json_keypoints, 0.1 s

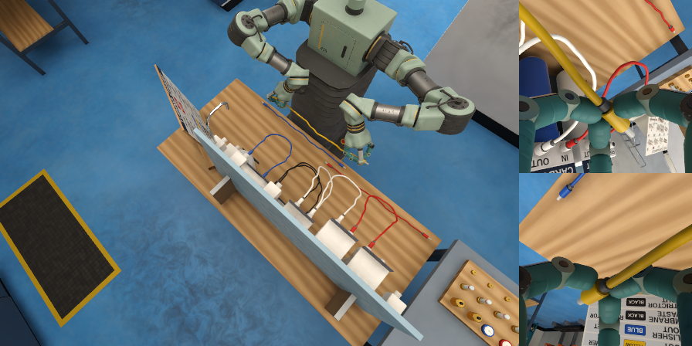R 354 -106 216, 15 -40 -90, 95 33 2, 7, tips 0 -16 133, 7 7 130, -6 7 130. L 405 388 342, 18 55 -81, -96 29 -2, 7, tips 0 15 133, 7 -7 132, -5 -9 131. Base. Camera 912 394 1301, -20 -26 -94, -68 73 -5
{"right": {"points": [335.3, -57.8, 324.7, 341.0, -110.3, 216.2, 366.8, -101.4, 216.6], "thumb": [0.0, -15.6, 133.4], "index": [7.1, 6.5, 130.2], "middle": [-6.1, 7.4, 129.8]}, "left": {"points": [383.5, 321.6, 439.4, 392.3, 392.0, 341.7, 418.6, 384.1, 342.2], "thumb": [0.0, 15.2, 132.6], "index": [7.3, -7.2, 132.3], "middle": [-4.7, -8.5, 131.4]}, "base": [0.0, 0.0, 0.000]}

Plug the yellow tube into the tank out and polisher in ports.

{"right": {"points": [354.8, -71.4, 336.7, 375.1, -116.4, 226.9, 392.4, -106.4, 227.8], "thumb": [0.0, -3.3, 125.8], "index": [-1.1, -0.6, 123.5], "middle": [1.0, -0.7, 124.0]}, "left": {"points": [405.8, 313.8, 455.7, 427.5, 371.9, 352.4, 445.0, 362.3, 352.7], "thumb": [0.0, 4.0, 126.3], "index": [-3.5, 1.8, 123.1], "middle": [2.5, 1.5, 123.2]}, "base": [0.0, 0.1, 0.000]}
